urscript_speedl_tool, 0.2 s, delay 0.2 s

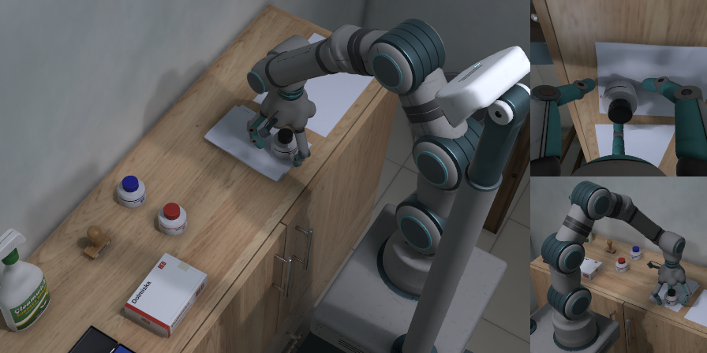R 107 1604 1325, 0 100 0, -47 0 88, 93, tips 0 -56 179, 49 29 179, -49 28 179. Camera 2431, 3 79 61, 100 -4 0

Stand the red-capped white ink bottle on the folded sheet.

speedl(in_tool([0.002, 0.000, -0.128, 0.00, 0.00, 0.00]), a=5)
rq_move(127)
set_thumb([0.000, 0.000, 0.000])
set_index([0.000, 0.000, 0.000])
set_middle([0.000, 0.000, 0.000])
